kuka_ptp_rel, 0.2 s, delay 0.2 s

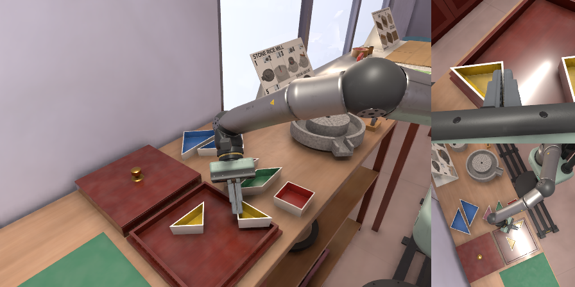R joints -54 69 -48 76 -98 -100 -141, 467 402 63, -57 50 -65, 71 70 -9, 2. Torso joints 495. Base. Camera 155 775 554, 60 -60 -52, -73 -69 -5

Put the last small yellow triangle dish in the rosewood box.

PTP_REL {A1 0.02, A2 0.14, A3 0.09, A4 0.14, A5 0.03, A6 0.14, A7 -0.24}
GRIP(0.4)
